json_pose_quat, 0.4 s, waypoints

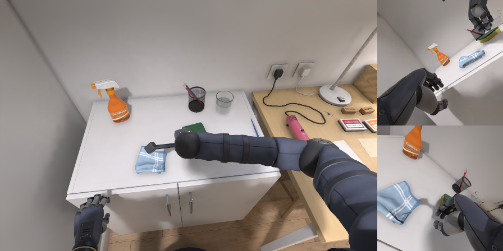R 499 -25 841, 0 0 -100, 100 0 0, 10, tips 15 34 124, 21 59 125, 4 59 125, -12 60 122, -28 62 109. L 336 236 796, 56 3 -83, -83 -4 -56, 31, tips 15 -24 124, 21 -70 125, 4 -70 125, -13 -70 121, -28 -72 109. Camera 126 -9 1444, 63 -7 -77, -11 -99 0
{"right": {"position": [0.499, -0.025, 0.841], "rotation": [0.001, 0.708, 0.706, -0.001], "gripper": 0.010, "thumb": [0.015, 0.034, 0.124], "index": [0.021, 0.059, 0.125], "middle": [0.004, 0.059, 0.125], "ring": [-0.012, 0.060, 0.122], "little": [-0.028, 0.062, 0.109]}, "left": {"position": [0.336, 0.236, 0.796], "rotation": [0.213, -0.693, 0.659, -0.200], "gripper": 0.031, "thumb": [0.015, -0.024, 0.124], "index": [0.021, -0.070, 0.125], "middle": [0.004, -0.070, 0.125], "ring": [-0.013, -0.070, 0.121], "little": [-0.028, -0.072, 0.109]}}

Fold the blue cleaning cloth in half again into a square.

{"right": {"position": [0.487, -0.002, 0.833], "rotation": [0.001, 0.718, 0.696, -0.001], "gripper": 0.017, "thumb": [0.015, 0.030, 0.124], "index": [0.021, 0.063, 0.125], "middle": [0.004, 0.063, 0.125], "ring": [-0.012, 0.064, 0.122], "little": [-0.027, 0.066, 0.109]}, "left": {"little": [-0.028, -0.073, 0.109]}}
